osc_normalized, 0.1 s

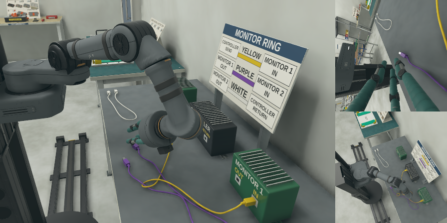R 371 -174 85, -33 78 -54, 92 12 -38, 28. Base. Camera 267 -932 560, 25 86 -45, 96 -28 0

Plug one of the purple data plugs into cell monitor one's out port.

[-0.014, 0.015, -0.046, 0.026, 0.043, 0.035, 0.56, 0.000, 0.000, 0.000]
